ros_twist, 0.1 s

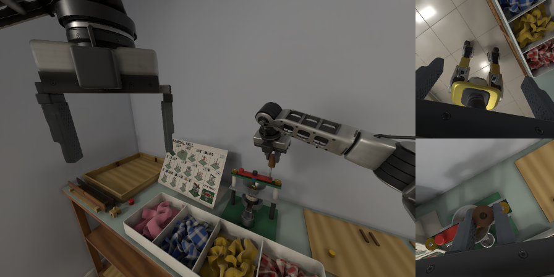R 532 -422 1147, 25 -44 -87, -87 -49 0, 24. L 341 31 1314, 0 0 -100, 0 -100 0, 110. Base. Camera 129 -28 1386, 91 -28 -30, -29 -96 0

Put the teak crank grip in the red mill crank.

right_twist: {linear: {x: -0.002, y: 0.006, z: -0.016}, angular: {x: 0.00, y: 0.00, z: 0.00}}
right_gripper: {position: 0.000}
left_twist: {linear: {x: 0.000, y: 0.000, z: 0.000}, angular: {x: 0.00, y: 0.00, z: 0.00}}
left_gripper: {position: 0.110}
cmd_vel: {linear: {x: 0.000, y: 0.000}, angular: {z: 0.00}}
